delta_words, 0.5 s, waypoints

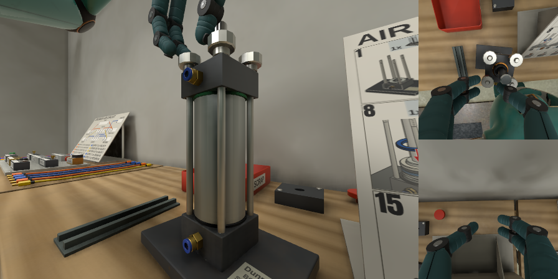R 500 -137 148, 20 94 28, 83 -1 -56, 33, tips 0 -26 145, 12 24 146, -12 24 146. L -21 -110 174, 1 100 0, 72 0 -70, 27, tips 0 22 145, 12 -21 146, -12 -22 147. Base. Head 34 0. Camera 127, 0 0 100, 100 0 0

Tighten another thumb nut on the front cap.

R down 1 cw 1 open 1t500500500i500500500m500500500 L right 1 down 19 away 2 tipaway 0 open 1t500499500i500500500m500501500 B500500500 E497501
